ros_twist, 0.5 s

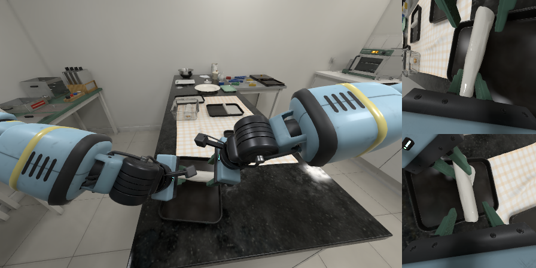R 483 -32 70, 34 33 -88, 94 -8 33, 60. L 501 64 38, 63 -30 -72, -74 6 -67, 28. Base. Head 0 35. Camera 209 0 408, 82 0 -57, 0 -100 0

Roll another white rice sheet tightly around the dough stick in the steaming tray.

right_twist: {linear: {x: 0.021, y: -0.004, z: 0.005}, angular: {x: 0.04, y: 0.64, z: 0.00}}
right_gripper: {position: 0.060}
left_twist: {linear: {x: -0.001, y: 0.002, z: 0.002}, angular: {x: 0.00, y: 0.00, z: 0.00}}
left_gripper: {position: 0.025}
cmd_vel: {linear: {x: 0.000, y: 0.000}, angular: {z: 0.000}}
head: {pan: 0.00, tilt: 0.00}
